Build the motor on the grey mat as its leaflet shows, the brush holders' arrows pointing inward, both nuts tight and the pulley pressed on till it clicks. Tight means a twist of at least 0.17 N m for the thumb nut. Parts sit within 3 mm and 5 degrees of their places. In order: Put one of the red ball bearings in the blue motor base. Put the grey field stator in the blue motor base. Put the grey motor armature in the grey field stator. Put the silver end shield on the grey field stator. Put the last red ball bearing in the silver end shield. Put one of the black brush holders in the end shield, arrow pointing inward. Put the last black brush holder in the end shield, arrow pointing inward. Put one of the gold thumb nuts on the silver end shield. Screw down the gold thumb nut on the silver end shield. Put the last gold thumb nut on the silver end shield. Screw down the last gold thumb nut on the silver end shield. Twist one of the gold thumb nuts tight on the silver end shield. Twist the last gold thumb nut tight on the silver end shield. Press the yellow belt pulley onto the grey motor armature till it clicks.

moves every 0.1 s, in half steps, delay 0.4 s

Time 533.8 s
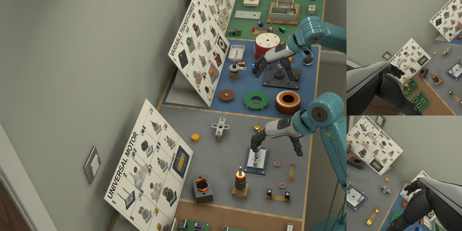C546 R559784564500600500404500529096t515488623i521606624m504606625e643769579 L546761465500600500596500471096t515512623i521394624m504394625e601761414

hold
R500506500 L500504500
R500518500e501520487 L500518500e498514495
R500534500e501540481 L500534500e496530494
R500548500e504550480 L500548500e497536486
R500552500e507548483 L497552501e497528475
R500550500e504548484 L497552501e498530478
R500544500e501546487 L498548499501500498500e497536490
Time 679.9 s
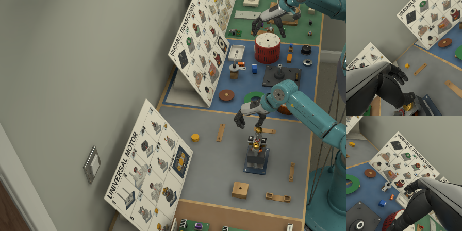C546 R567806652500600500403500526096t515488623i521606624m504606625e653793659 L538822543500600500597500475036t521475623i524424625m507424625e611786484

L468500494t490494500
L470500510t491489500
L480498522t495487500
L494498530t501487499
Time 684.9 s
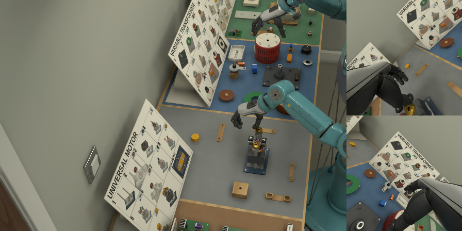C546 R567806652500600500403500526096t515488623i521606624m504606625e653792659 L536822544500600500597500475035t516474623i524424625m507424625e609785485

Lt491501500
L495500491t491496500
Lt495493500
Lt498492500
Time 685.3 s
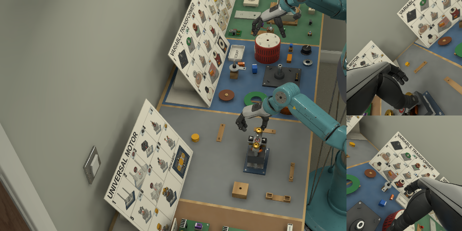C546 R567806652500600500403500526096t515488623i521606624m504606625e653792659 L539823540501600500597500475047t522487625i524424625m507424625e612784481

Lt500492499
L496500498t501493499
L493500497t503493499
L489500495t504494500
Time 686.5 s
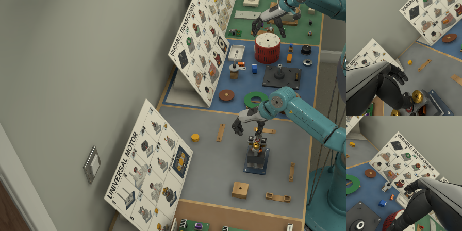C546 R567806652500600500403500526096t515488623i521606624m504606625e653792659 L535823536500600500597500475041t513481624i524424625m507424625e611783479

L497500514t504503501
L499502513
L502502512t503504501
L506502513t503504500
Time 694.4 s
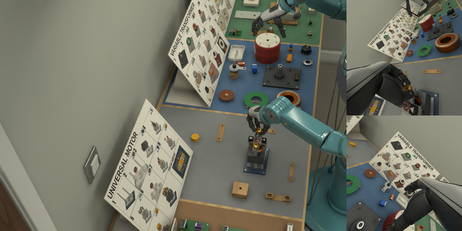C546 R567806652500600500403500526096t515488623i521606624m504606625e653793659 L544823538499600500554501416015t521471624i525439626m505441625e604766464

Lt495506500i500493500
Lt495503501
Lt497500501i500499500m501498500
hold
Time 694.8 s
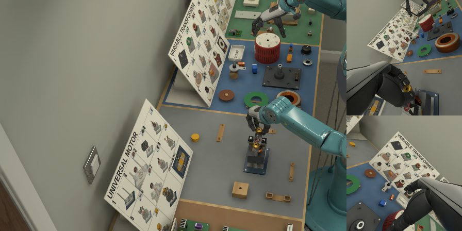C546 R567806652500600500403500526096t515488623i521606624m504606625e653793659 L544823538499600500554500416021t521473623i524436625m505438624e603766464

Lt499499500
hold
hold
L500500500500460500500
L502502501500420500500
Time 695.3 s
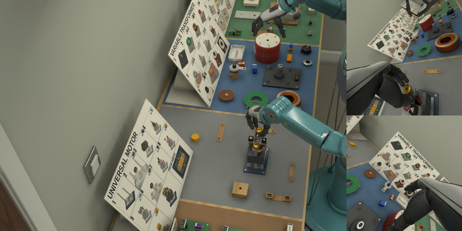C546 R567806652500600500403500526096t515488623i521606624m504606625e653793659 L544823538499600500554500416031t515476624i524430625m506430625e603766464

L501500503500402500500
L497498501500400500500
L498498499499398502500
L499500497499406502500
L500500500499440502500
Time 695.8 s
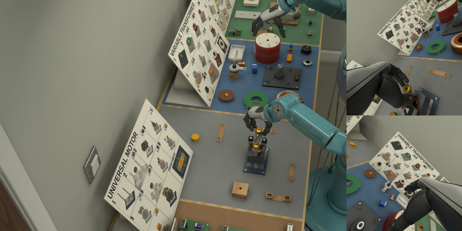C546 R567806652500600500403500526096t515488623i521606624m504606625e653793659 L544823538500600500580500440031t515476624i524430625m507430625e608771466

L500500500498476499500
L500500500498494499500
hold
hold
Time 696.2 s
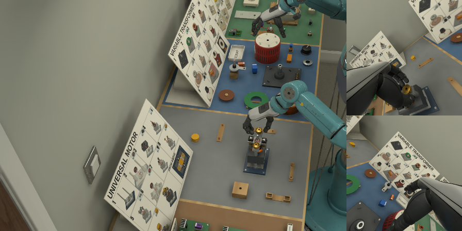C546 R567806652500600500403500526096t515488623i521606624m504606625e653793659 L544823538500600500600500503031t515476624i524430625m507430625e616786482

Lt500498500i500502500m500502500
Lt500495500i500505500m500504500
Lm500504500
Lt500496500i500505500m500504500
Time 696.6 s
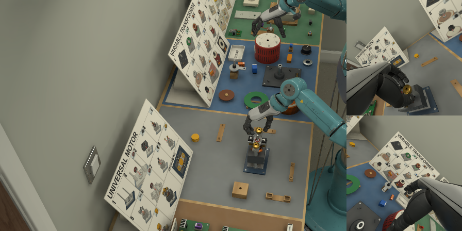C546 R567806652500600500403500526096t515488623i521606624m504606625e653793659 L544823538500600500600500509031t515476624i524430625m507430625e616788486

Lt500501500i500505500m500504500
Li500505500m500504500
Li500505500m500504500
Li500501500m500504500
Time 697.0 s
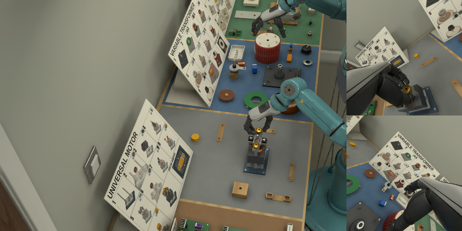C546 R567806652500600500403500526096t515488623i521606624m504606625e653793659 L544823538500600499600500509023t515473624i524435625m506434625e616788486

L500500500500506500500m500505500
L500500500500528500500t501492499i499504499m500502499
L502500501500554500500t502479494i498511496m499508496
L503500499500566500500t503468488i497516494m499513493
L500500500502570501500t502468486i497517493m499515492
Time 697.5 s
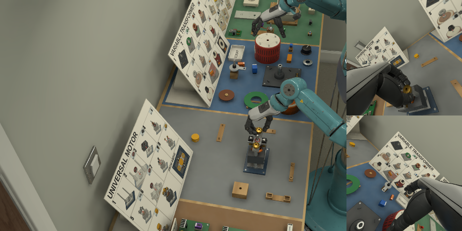C546 R567806652500600500403500526096t515488623i521606624m504606625e653793659 L544823538500600499600500509020t515474624i524439626m507438625e616788486

L500500500502570501500t501468486i497519492
L500500500500570500500
L499500502501568498500t498469487i496520492m500514494
L499498502501564498500
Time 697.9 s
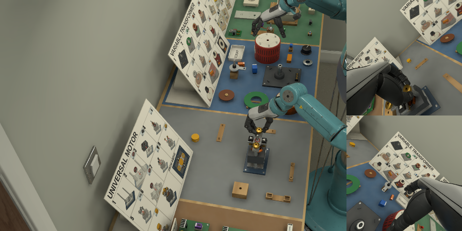C546 R567806652500600500403500526096t515488623i521606624m504606625e653793659 L544823538500600499597500476015t517470624i524440625m506441625e614782477

L500498500502540501500
L499500497500516500500t494469487
hold
hold
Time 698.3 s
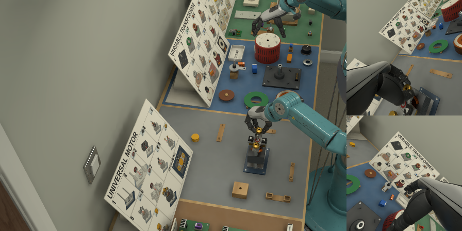C546 R567806652500600500403500526096t515488623i521606624m504606625e653793659 L544823538499600499574500432012t521469624i524441625m505442624e607770466

Lt492469487
hold
Lt494477491i499514495m499510495
Lt497492498i500505499m500504499
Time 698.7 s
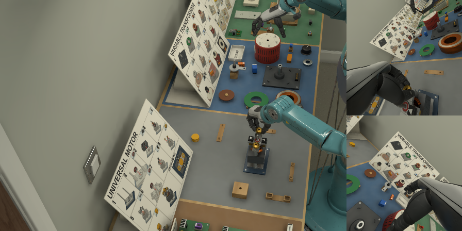C546 R567806652500600500403500526096t515488623i521606624m504606625e653793659 L544823539500600500560500420013t522469624i522441625m506441625e604766464

Lt500501500i500499500m500499500
Lt500501500i499499500
L499500497t499502499i499499499m500498499
Lt499502500i499499500m500498500
Lt498505500i500494499m500493500
Lt495507500i501491499m500490500
Lt495504500i502491499m500493500
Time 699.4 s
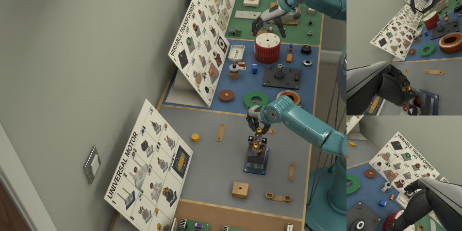C546 R567806652500600500403500526096t515488623i521606624m504606625e653793659 L544823538500600500560500420017t523471624i522439626m506440625e604766464

Lt496501500i501496500
Lt497499500i501500500
hold
hold
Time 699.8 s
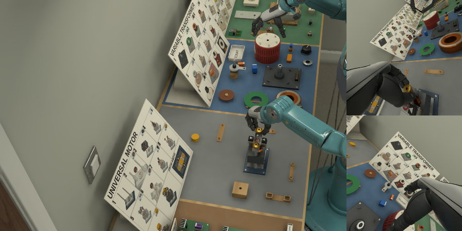C546 R567806652500600500403500526096t515488623i521606624m504606625e653793659 L544823538500600500560500420028t520476624i522433625m506433625e604766464

L501502503500464500500
L501502503500426500500
L502500501500408500500
L500498500499406502500
L500498500499406502500
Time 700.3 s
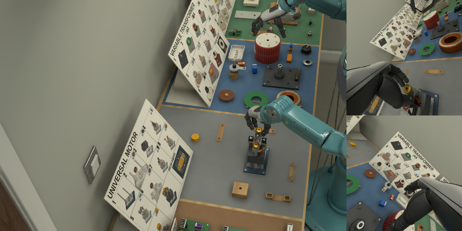C546 R567806652500600500403500526096t515488623i521606624m504606625e653793659 L544823538500600500560500420032t516477624i524430625m506430625e604766464

L500500500499412502500
L500500500500442500500
hold
hold
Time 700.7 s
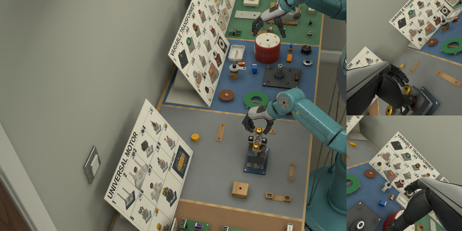C546 R567806652500600500403500526096t515488623i521606624m504606625e653793659 L544823538500600500594500467032t515477624i524430625m506430625e612779473

hold
Lt500499500i500501500m500502500
Lt500497500i500503500m500504500
Lm500504500
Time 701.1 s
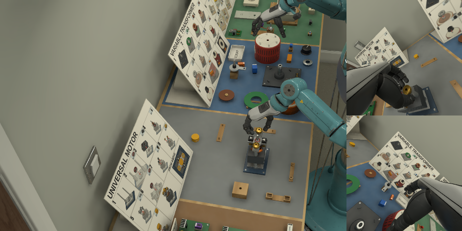C546 R567806652500600500403500526096t515488623i521606624m504606625e653793659 L544823538500600500600500508032t515477624i524430625m506430625e616788485

Lt500497500i500503500m500504500
Lt500497500i500503500m500504500
Li500503500m500504500
Lt499497500i500503500m500504500
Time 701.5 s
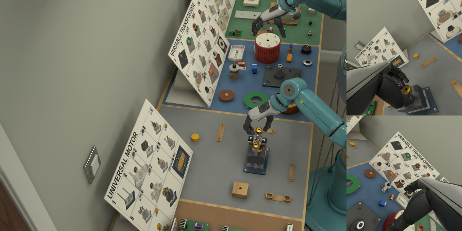C546 R567806652500600500403500526096t515488623i521606624m504606625e653793659 L544823538500600500600500508029t516476624i524431625m506432625e616788485

Lt500502500i500503500m500504500
L500500500500504500500i500503500m501500500
L500500500500528500500t500502500i500503500m500499500
L501500498500554500500i500504501
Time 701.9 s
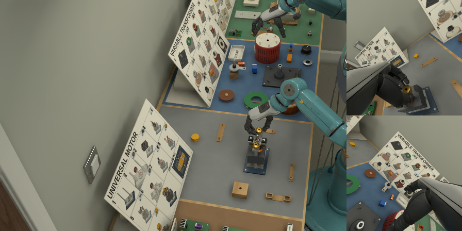C546 R567806652500600500403500526096t515488623i521606624m504606625e653793659 L544823538500600500600500508022t516473624i524435625m506437625e616788485

L501500498500566500500
L500500500500568500500t500495499i500502499m500503499
L500500500500570500500t501482495i498508496m500509496
L502500501500570500500t503470490i497513494m499514494
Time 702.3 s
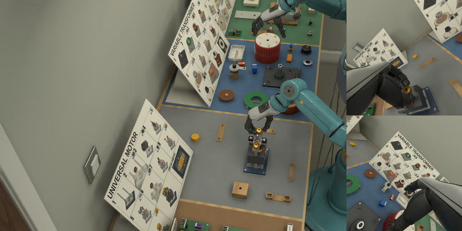C546 R567806652500600500403500526096t515488623i521606624m504606625e653793659 L544823538500600500600500500021t515474624i524438625m507437625e615786483

L500500500501570498500t503469487i497515493m499514493
L500498500503566499500t501469487i497517493m499514493
L500498500502542501500m500513494
Lt496471488
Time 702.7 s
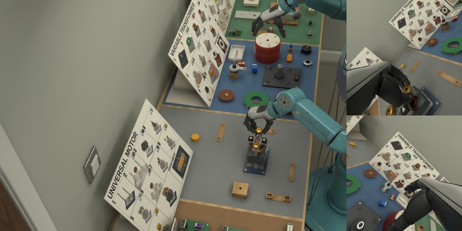C546 R567806652500600500403500526096t515488623i521606624m504606625e653793659 L544823538500600499588500453017t516471624i524440625m506440625e611776470

Lt495471488
hold
Lt494471488
hold
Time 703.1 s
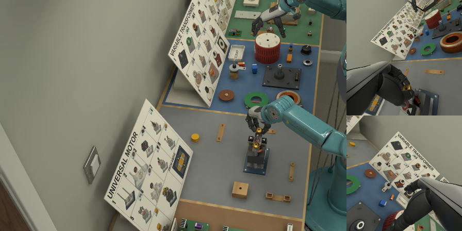C546 R567806652500600500403500526096t515488623i521606624m504606625e653793659 L544823538499600500560500420013t522469623i522440625m505441624e604766464

Lt495478492i499513496m500510496
Lt498492498i500504499m500504499
Lt500501500i500499500m500499500
Lt500501500i499499500
Lt499501499i499498499m500498499
Lt499501500i500498500m500498500
Lt498505500i500494500m500493500
Lt495506500i501494500m501492500
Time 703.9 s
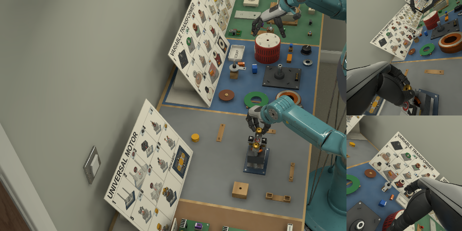C546 R567806652500600500403500526096t515488623i521606624m504606625e653793659 L544823538499600500560500420016t522470624i523439625m505441625e604766464

Lt495504500m501494500
Lt496501501m501497501
L500500500500494500500
L502502501501464498500i501499501
